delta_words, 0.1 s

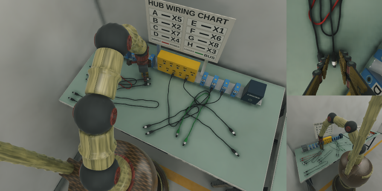R -83 1043 659, 0 100 0, -4 0 100, 28. Base. Camera 1923, -8 89 45, 100 9 0

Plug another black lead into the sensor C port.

R right 1 down 7 tipaway 0 B500500500
